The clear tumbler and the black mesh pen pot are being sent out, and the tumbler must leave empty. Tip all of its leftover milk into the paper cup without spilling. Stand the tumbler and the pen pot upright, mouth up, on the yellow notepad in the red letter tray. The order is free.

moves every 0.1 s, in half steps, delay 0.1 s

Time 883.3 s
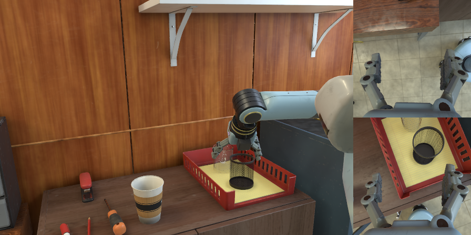C515 R540585454499579561600500502104e621538425 L405588297486590541597504523104e481565245

hold
hold
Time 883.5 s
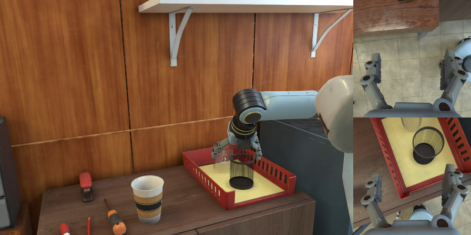C515 R540585454499579561600500502104e621538425 L405588297486590541597504523104e481565245

hold
hold
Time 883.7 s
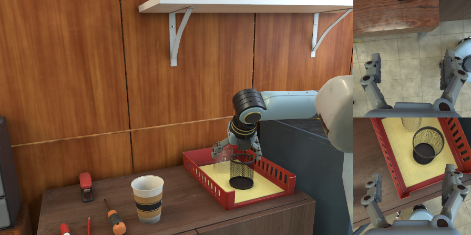C515 R540585454499579561600500502104e621538425 L405588297486590541597504523104e481565245

hold
hold
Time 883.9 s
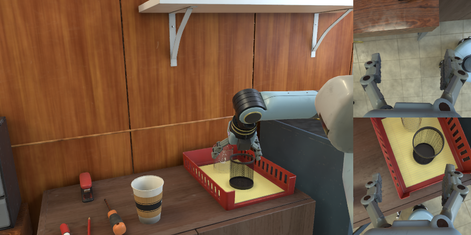C515 R540585454499579561600500502104e621538425 L405588297486590541597504523104e481565245

hold
hold
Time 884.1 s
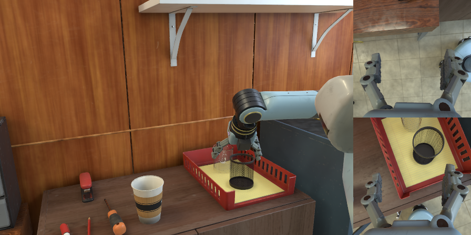C515 R540585454499579561600500502104e621538425 L405588297486590541597504523104e481565245

hold
hold
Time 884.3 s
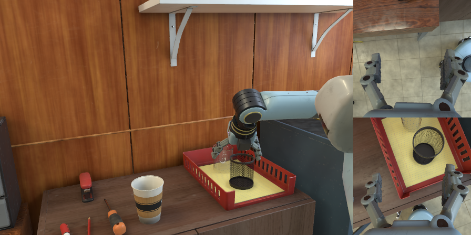C515 R540585454499579561600500502104e621538425 L405588297486590541597504523104e481565245

done
